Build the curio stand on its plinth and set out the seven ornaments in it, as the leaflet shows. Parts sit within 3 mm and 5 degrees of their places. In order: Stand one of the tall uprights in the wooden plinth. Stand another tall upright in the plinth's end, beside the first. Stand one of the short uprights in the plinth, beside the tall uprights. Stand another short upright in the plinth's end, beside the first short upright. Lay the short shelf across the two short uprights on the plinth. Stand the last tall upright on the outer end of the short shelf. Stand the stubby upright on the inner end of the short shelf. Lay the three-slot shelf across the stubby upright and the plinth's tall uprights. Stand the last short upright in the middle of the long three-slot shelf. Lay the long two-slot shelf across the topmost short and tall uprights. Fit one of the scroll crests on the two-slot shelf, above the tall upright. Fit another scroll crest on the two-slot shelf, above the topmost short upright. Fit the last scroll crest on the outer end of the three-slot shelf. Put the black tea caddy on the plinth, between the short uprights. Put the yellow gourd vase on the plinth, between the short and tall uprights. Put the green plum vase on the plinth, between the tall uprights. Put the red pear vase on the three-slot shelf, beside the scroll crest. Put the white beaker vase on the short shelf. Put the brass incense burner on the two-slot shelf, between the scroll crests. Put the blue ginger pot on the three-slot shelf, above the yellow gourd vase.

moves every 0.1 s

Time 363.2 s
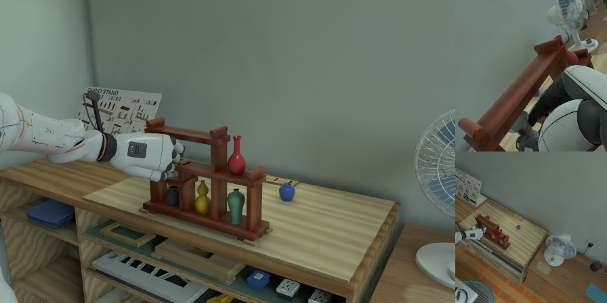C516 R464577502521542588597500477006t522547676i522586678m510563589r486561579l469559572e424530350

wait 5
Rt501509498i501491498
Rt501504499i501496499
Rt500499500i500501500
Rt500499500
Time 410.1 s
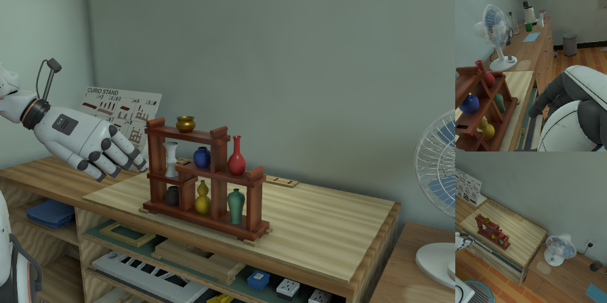C516 R446570462543571556580500440041t521523677i522610678m509562606r486557594l470555585e427495352

Rt500487500i500512500
R501499499
hold
hold
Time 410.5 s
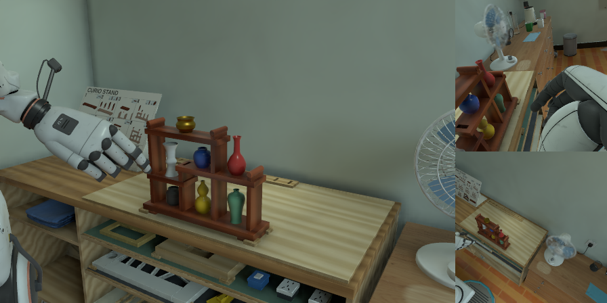C516 R446570462543571556580500440059t521511677i521622678m509562606r486557594l470555585e427495352

hold
hold
hold
hold
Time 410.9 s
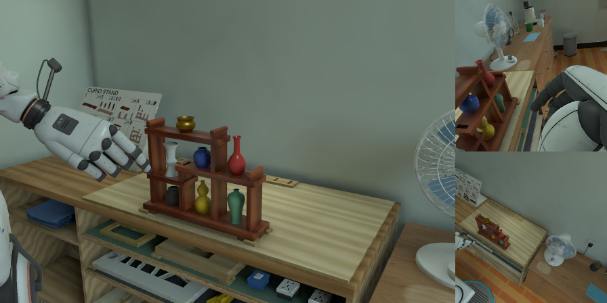C516 R446570462543571556580500440060t521510677i521622678m509562606r486557594l470555585e427495352

hold
hold
hold
hold
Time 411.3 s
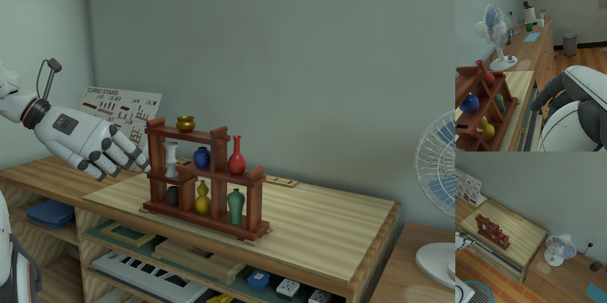C516 R446570462543571556580500440060t521510677i521622678m509562606r486557594l470555585e427495352

done
